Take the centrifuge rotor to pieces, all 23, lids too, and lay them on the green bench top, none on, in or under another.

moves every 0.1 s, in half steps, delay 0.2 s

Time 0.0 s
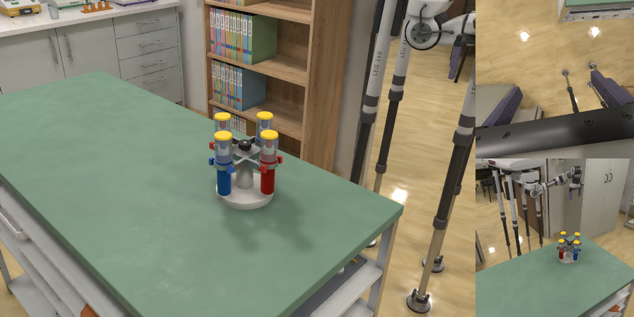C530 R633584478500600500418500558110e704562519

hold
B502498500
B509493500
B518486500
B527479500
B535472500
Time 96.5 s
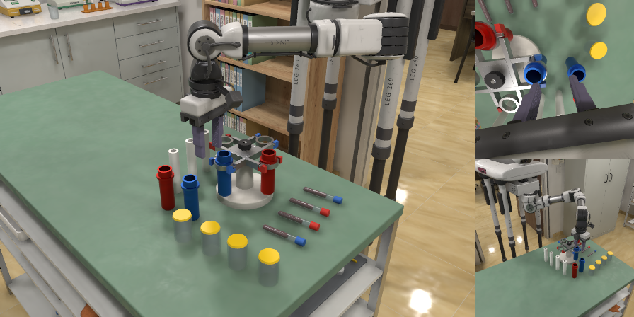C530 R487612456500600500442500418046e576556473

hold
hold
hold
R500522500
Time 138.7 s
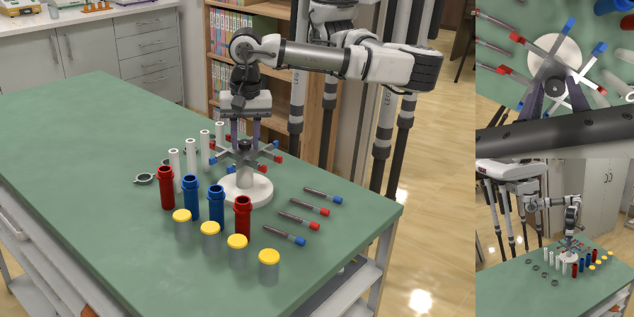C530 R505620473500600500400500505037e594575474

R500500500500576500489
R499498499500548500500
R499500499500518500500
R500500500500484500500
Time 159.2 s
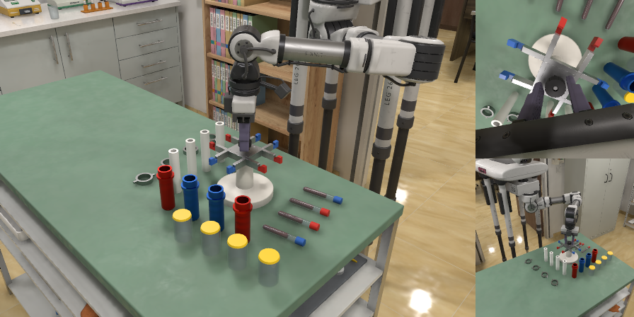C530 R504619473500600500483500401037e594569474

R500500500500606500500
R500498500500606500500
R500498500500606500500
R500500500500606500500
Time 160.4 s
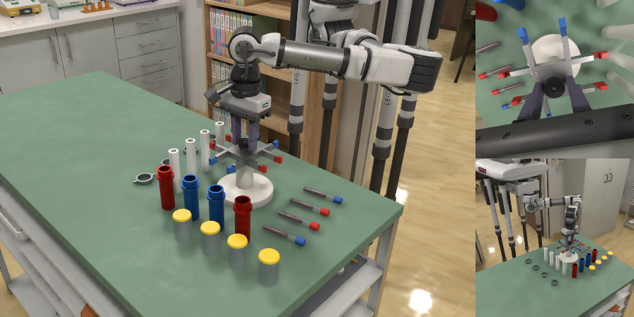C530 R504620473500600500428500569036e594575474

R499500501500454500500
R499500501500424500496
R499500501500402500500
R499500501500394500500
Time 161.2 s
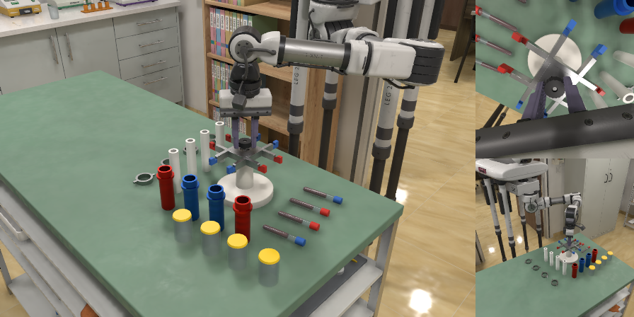C530 R504620473500600500402500482029e594571474

R501498501500390500500
R501498501500390500500
R501498501500390500500
R501496501500390500500
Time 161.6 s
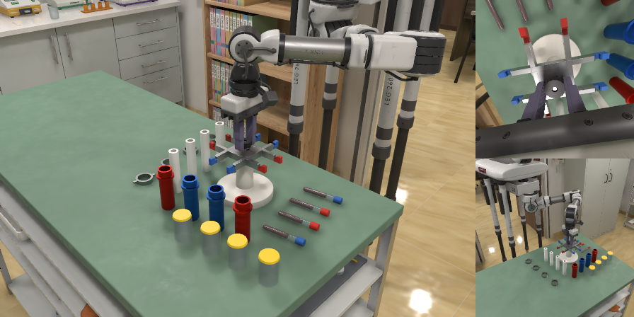C530 R504619473500600500444500417029e595566475

R501496501500390500500
R501496501500390500500
R501496501500392500500
R501496501500392500500
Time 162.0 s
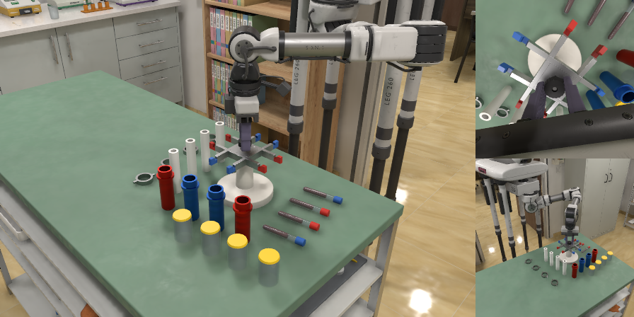C530 R504619473500600500519500402029e595561476

R501496501500390500500
R501496501500390500500
R501496501500390500500e500474508
R501494501500392500500
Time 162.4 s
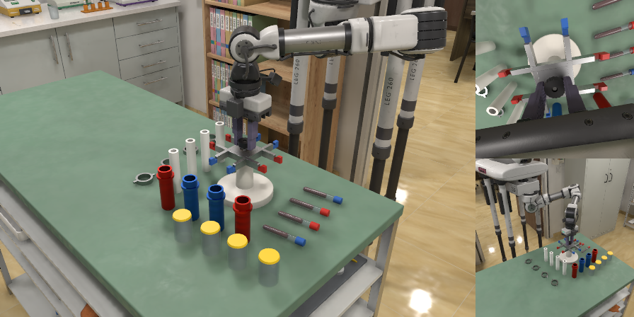C530 R504619473500600500583500444029e595555477

R501494501500392500500e501498501
R501494501500390500500e501504499
R501494499500390500500
R500494500500392500500e500500500
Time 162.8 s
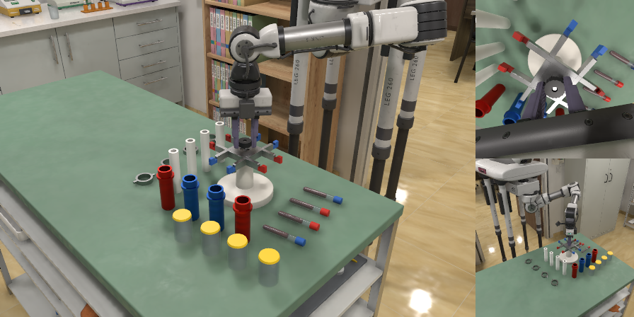C530 R504619473500600500598500520029e594552479

R500498500500394500500e501506499
R500500500500404500500
R500500500500422500500
R500500503500454500500
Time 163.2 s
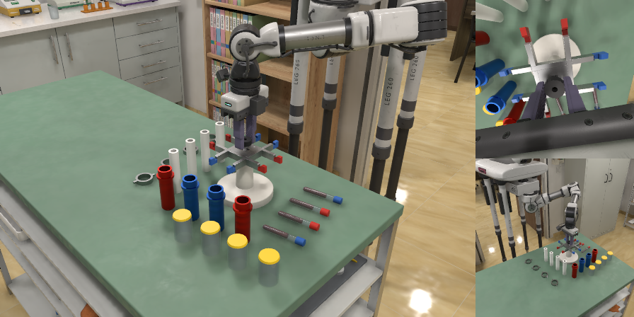C530 R504619472500600500556500583029e594552479

R500500500
hold
hold
R500476500
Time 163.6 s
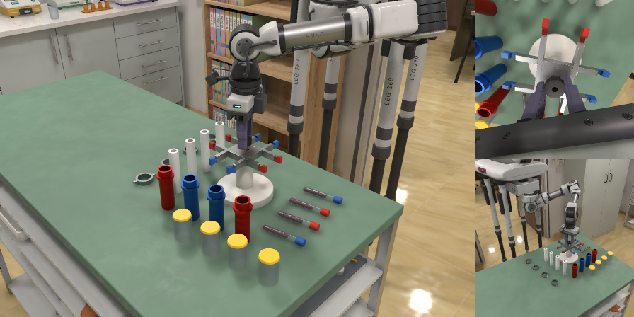C530 R505619473500600500531500595029e594548480

R507456502
R534460509500504500500
R565480519500508500500e564500527
R590502525500510500500
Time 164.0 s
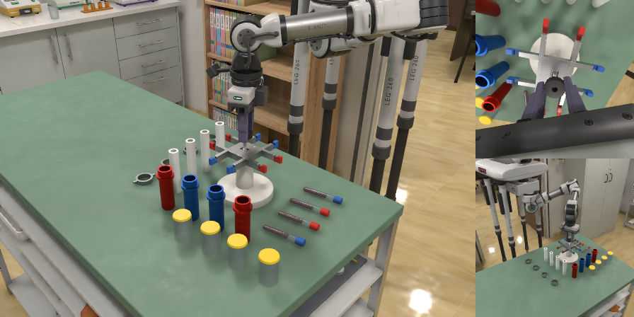C530 R506613473499600499532501595029e595546481

R601522531501510499500
R600538532501510499500
R593548531501510499500
R588558526501512499500
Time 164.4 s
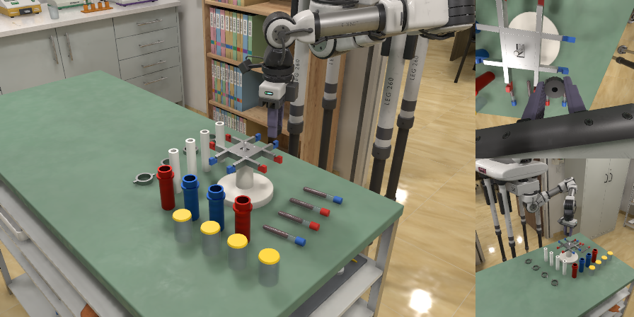C530 R525615478500600499538501592029e611547489

R583566521500512500500
R573582519500510500500e564550547
R560596517500510500500
R538600514500510500500
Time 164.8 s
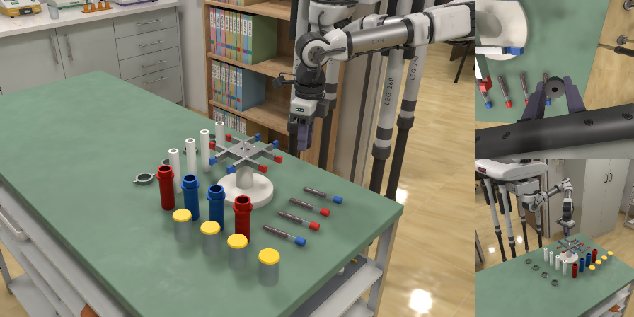C530 R543627484499600500546501589029e629554500

R521590508500508500500
R510564504499506499500
R504536502499502499514
R501514501500500500513
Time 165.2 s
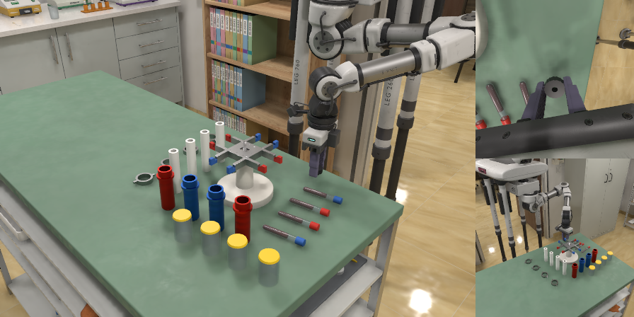C530 R550647486499600500551500586029e636565504

hold
hold
hold
hold
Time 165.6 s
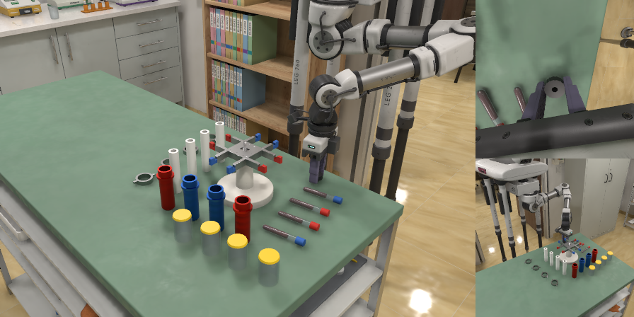C530 R550650486499600500552500586031e636567504

hold
hold
R500480497
R500458497
R497432494500504500500
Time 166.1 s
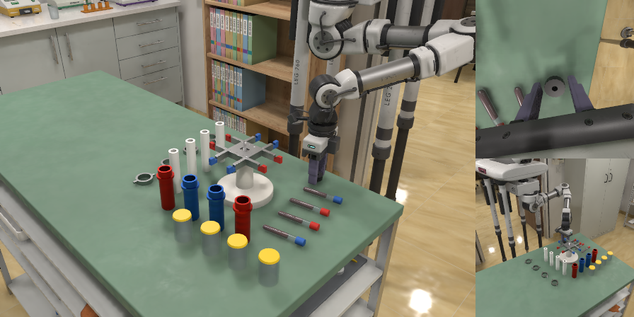C530 R550650486499600500552500586042e636567504

R492418491500508500500
R479408487500508500500
R465406486500508500500e474462484
R448410486500508500500e461466468
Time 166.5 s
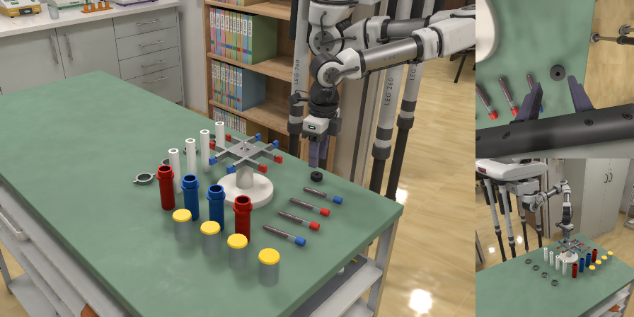C530 R549635485499600500554501584042e636560506

R435420487500508500536
R423436482501508499500
R414450477501508499500
R407464472500508500500
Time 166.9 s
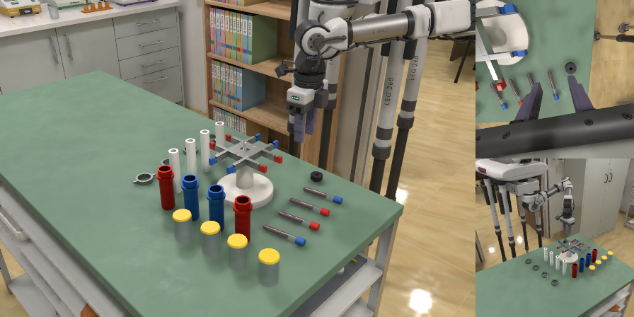C530 R538617482500600500559501581042e628552500

R405476472499508501500e414510436
R405490472499508501500e413534434
R410504475501508501500e417532444
R430516481500506500500
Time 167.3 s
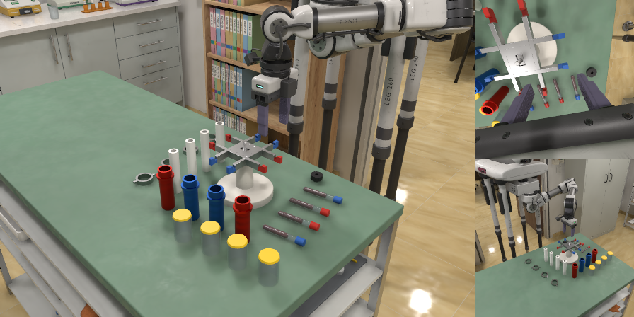C530 R518610476500600500564500577077e610548487

R452522487500506500500
R475516494
hold
hold
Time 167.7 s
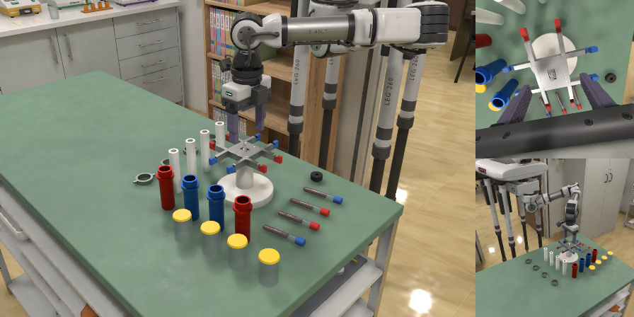C530 R505613473500600501567499574078e596553478

hold
R501522499499500501500
R500542497
R500550500
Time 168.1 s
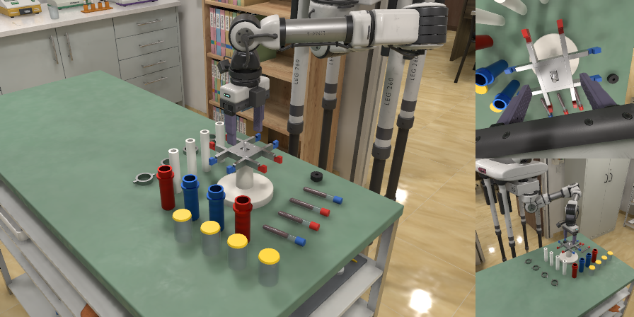C530 R505614472500600500567500574078e595554478

R499544501500500500460
R499528501500500500460
R501514501500500500460
R501504501500500500460
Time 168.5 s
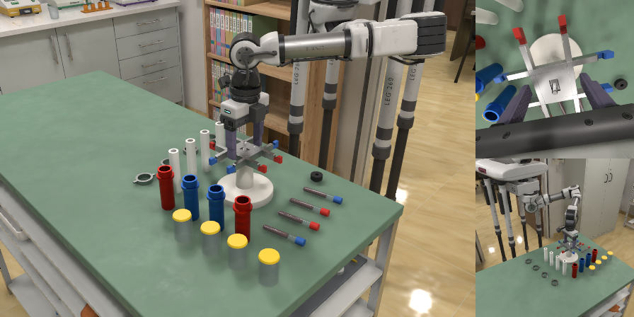C530 R504624472500600500567500574078e595557477

R500502500500500500460
R500502500500500500490
R500502500500500500490
R500502500500500500490
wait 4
R500476500
R500450500
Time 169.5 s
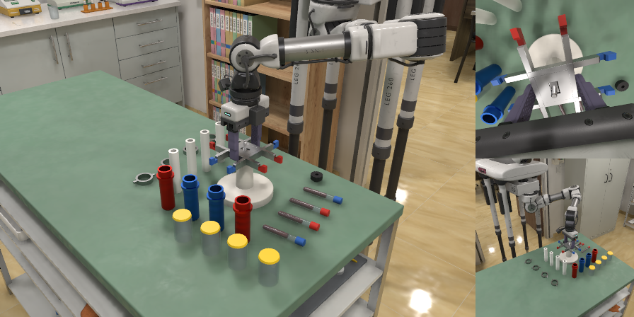C530 R505624473499600500567500574063e595558477

R499424501
R490416507
R461436520e462472498
R430466534e431484485
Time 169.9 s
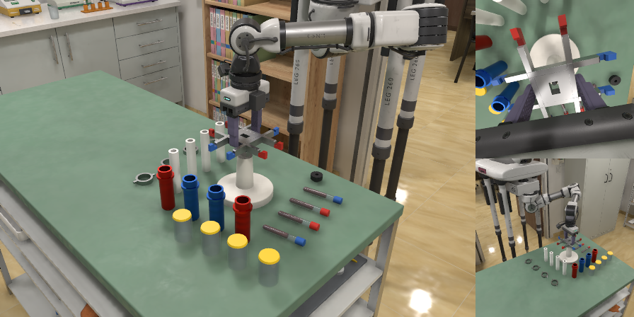C530 R504613473499600500567500574063e595554478

R407492544
R400502548
R400508554
R401510555
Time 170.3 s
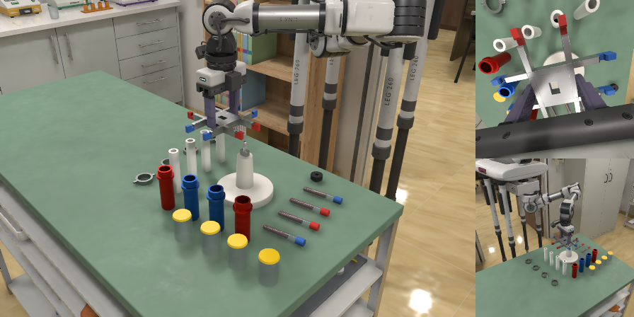C530 R489607480500600500568500574063e582549476

R401514555
R402518554e394512504
R402524551e395520509
R403530548
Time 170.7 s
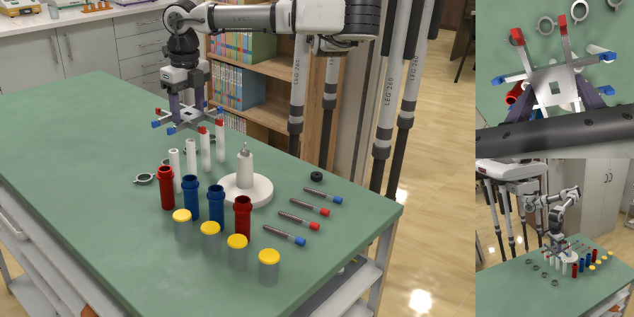C530 R468610492500600500567500574063e560548475

R404532553
R408534554
R411538554
R411544549
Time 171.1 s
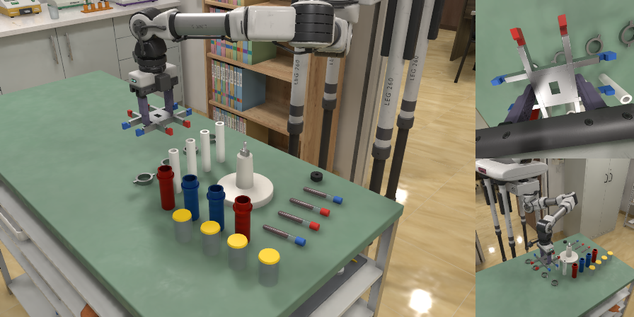C530 R448617503500600500568500574063e538552478

R413552544
R415560542
R424570539
R435580534
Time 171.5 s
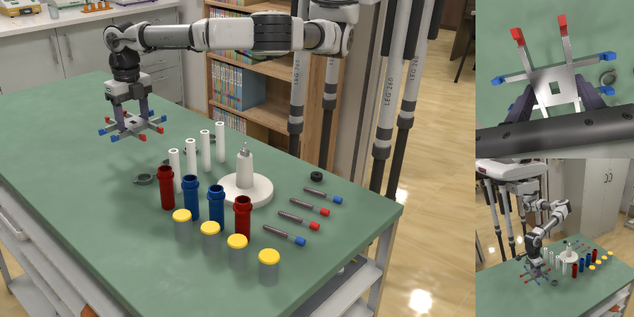C530 R429627513500600500567500574063e518559486

R457586527
R473582518
R487560507
R496536498500500500515
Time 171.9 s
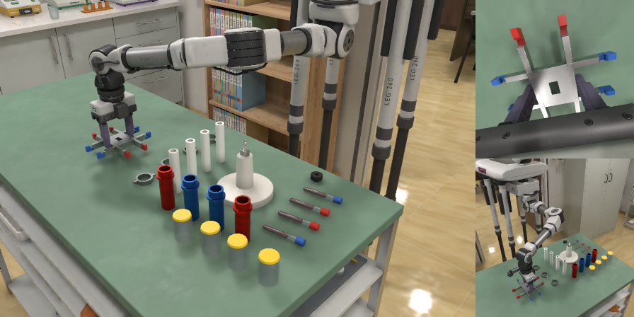C530 R417644520500600500567500574063e504569495

R499512499
hold
hold
hold
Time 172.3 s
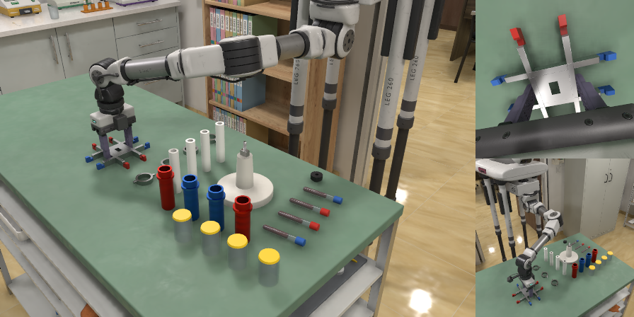C530 R416651520500600500567500574063e501574496

hold
hold
R500502500
hold
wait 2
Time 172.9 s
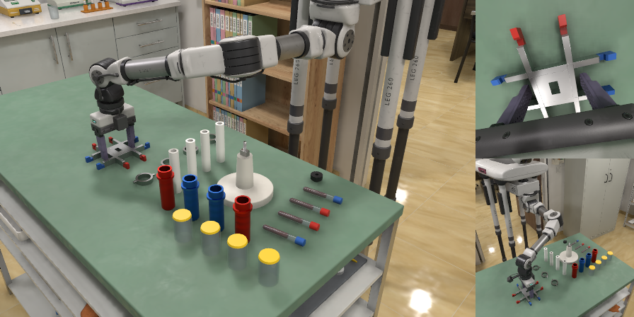C530 R416651520500600500567500574078e501574496

R500480500
R500456500
R497428497
R496408496500500500532
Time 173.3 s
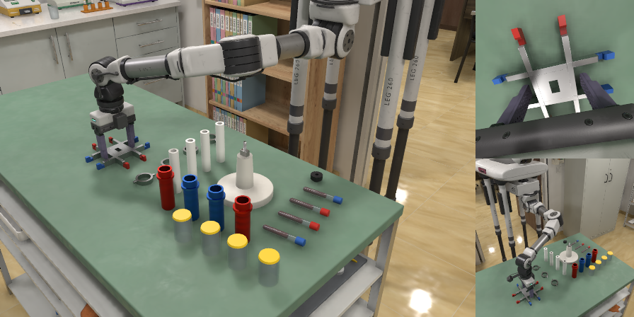C530 R416648520500600500567500574078e501573496

R499400496
R503400497
R514404500
R525408503
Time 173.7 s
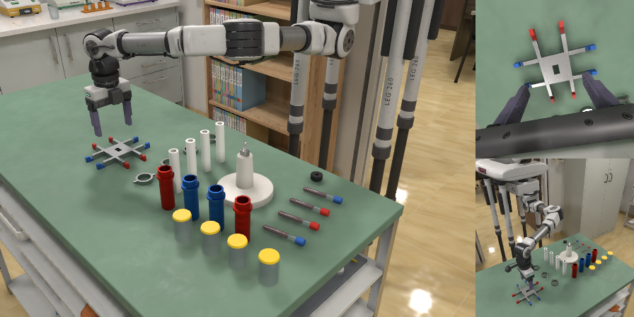C530 R416629520500600500568500574092e503565497

R544418511e536458483
R558432517
R556452516
R545466512
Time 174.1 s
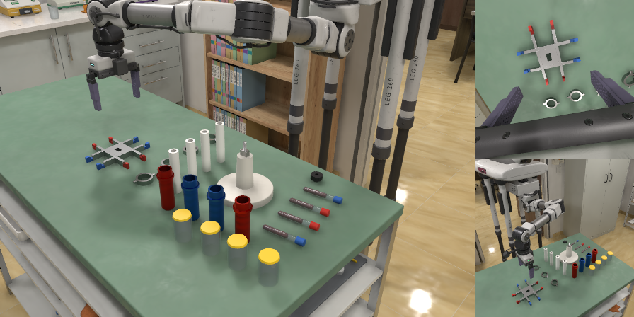C530 R423611521499600500568500574110e508555495

R527482508
hold
hold
hold
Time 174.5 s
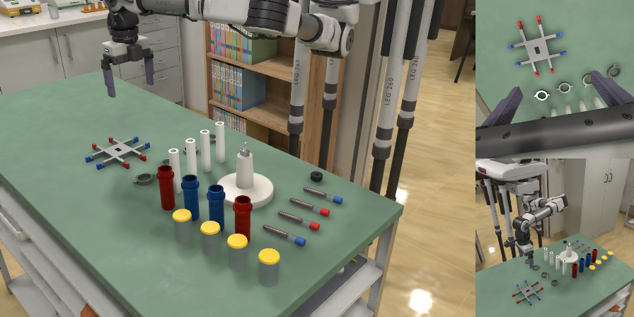C530 R431605523499600500568501574110e515549491

hold
hold
hold
hold
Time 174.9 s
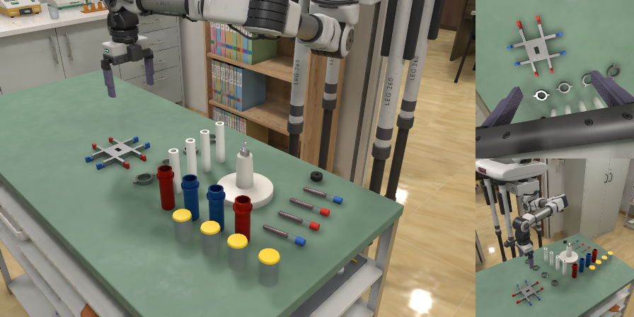C530 R430605523500600500567500574110e515549491

hold
hold
hold
hold
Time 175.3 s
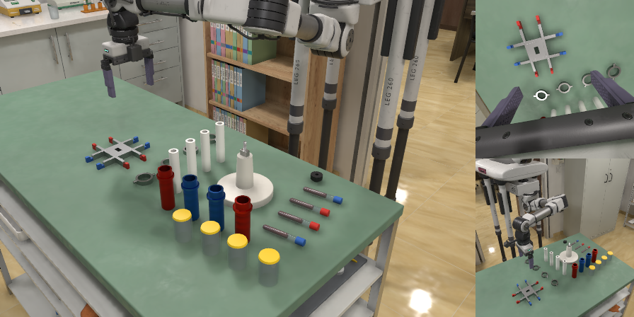C530 R430605523500600500567500574110e515549491

done
